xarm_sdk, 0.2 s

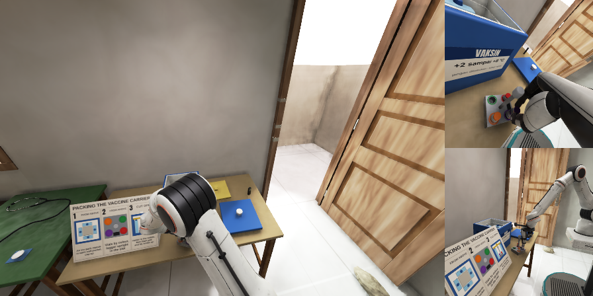R 558 166 90, 0 -2 -100, 34 -94 2, 5, tips 22 48 176, 23 84 178, 10 64 89, -14 60 80, -31 59 73. Base. Camera 29 131 899, 84 -26 -47, -30 -96 0
arm.set_servo_cartesian([557.8, 165.6, 90.2, 179.0, 0.1, 19.7])
arm.set_gripper_position(31)
arm.move_thumb(21.5, 47.8, 176.3)
arm.move_index(22.5, 84.0, 178.1)
arm.move_middle(9.6, 64.1, 88.8)
arm.move_ring(-14.2, 60.1, 79.8)
arm.move_little(-31.0, 59.4, 72.6)
base.move(0.0, 0.0, 0.0)

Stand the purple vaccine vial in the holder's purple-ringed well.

arm.set_servo_cartesian([558.1, 165.0, 87.4, 178.9, 0.1, 19.7])
arm.set_gripper_position(0)
arm.move_thumb(22.4, 58.1, 173.5)
arm.move_index(24.3, 74.1, 175.2)
arm.move_middle(9.6, 64.1, 88.7)
arm.move_ring(-14.8, 59.9, 79.6)
arm.move_little(-30.3, 59.0, 72.9)
base.move(0.0, -0.1, 0.0)
